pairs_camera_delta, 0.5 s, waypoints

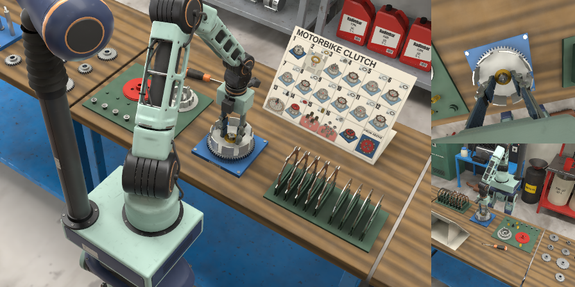R 50 -30 1644, -5 70 72, 84 42 -35, 43. Base. Camera 2113, 5 -69 -72

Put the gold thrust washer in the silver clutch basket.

position x=+0 y=+4 z=+4 rotation rx=+0.0 ry=+0.1 rz=-0.1 grip=-10 | base forward=+0 left=+0 turn_left=+0.0
